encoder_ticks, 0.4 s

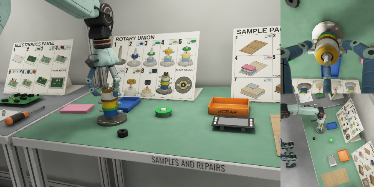R joints 3 24 79 0 67 -63, 537 -27 112, 0 0 -100, 50 87 0, 70, tips 0 -43 146, 37 22 147, -38 22 147. Torso joints 193. Camera -226 -483 352, 88 39 -28, 38 -92 -9
2080,2321,2944,2053,2808,1332,70,0,-43,146,37,22,147,-38,22,147,193

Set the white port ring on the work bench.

2080,2321,2944,2053,2808,1332,55,0,-35,146,30,17,147,-30,18,147,193
